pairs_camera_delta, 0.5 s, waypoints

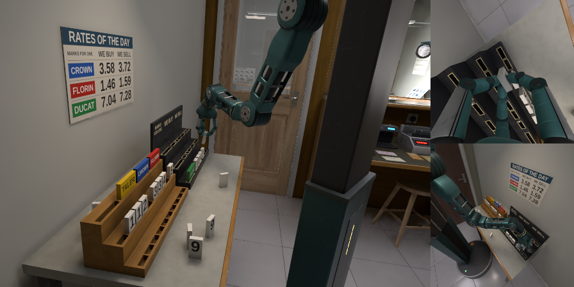R -54 -51 1321, -14 87 48, 32 50 -80, 11, tips 0 -11 150, 16 9 152, -9 5 150. Base. Camera 503, 7 -95 -31

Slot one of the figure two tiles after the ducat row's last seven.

position x=+3 y=+41 z=+18 rotation rx=+0.0 ry=+0.4 rz=-0.8 grip=-11 thumb thumb_x=+0 thumb_y=+3 thumb_z=-1 index index_x=-11 index_y=-6 index_z=-6 middle middle_x=+5 middle_y=-3 middle_z=-3 | base forward=+0 left=+0 turn_left=+0.0
